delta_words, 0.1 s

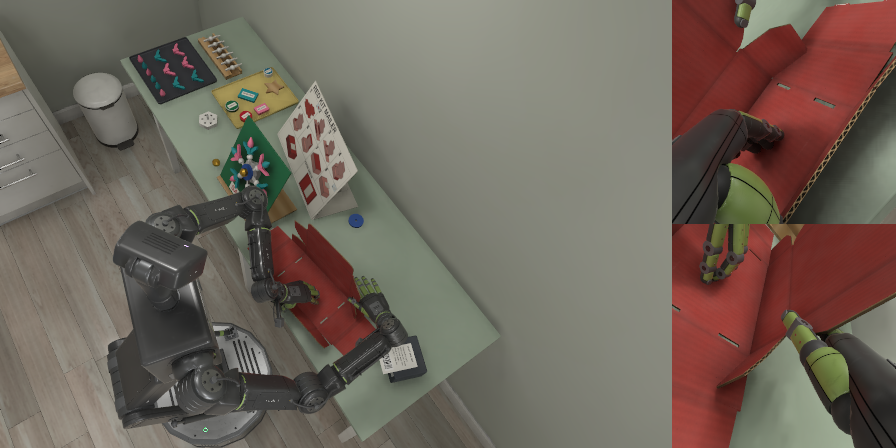R 262 1532 498, 13 97 21, -49 -13 86, 33, tips 57 104 74, 28 151 87, 4 153 102, -18 145 97, -40 123 85. L 33 1579 522, 4 100 2, -95 4 -30, 96, tips 17 9 122, 21 -105 125, 4 -104 125, -12 -107 122, -28 -103 103. Base. Camera 2444, 9 88 47, 100 -10 0

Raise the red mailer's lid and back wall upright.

R left 1 down 1 tipaway 0 close 1t499500500i502498501m500500500r500500500l500500500 L left 4 down 10 near 3 tipnear 1 cw 1 tipleft 3 close 1t500499500i500498500m505504502r500501500l500499499 B500500500
